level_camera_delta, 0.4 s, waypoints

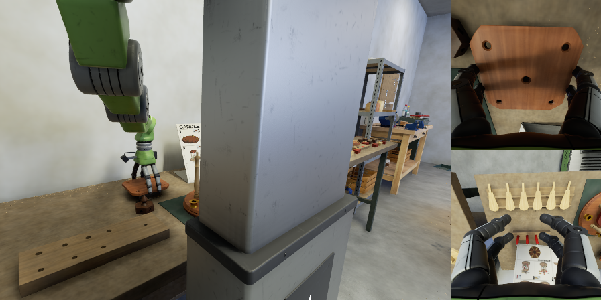R 325 141 997, 0 100 0, -75 0 -67, 46, tips 18 -31 147, 18 31 146, -18 31 146, -18 -31 146. L -310 359 872, 1 100 1, -66 0 75, 126, tips 18 81 142, 18 -81 142, -18 -81 142, -18 82 142. Base. Camera 1160, 1 22 97, 100 -5 0

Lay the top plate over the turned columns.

R500500500500500500501t500499500i500500500m500500500r500500500 L500486500500500500500t500477507i500539509m500540509r500459509 B500500500
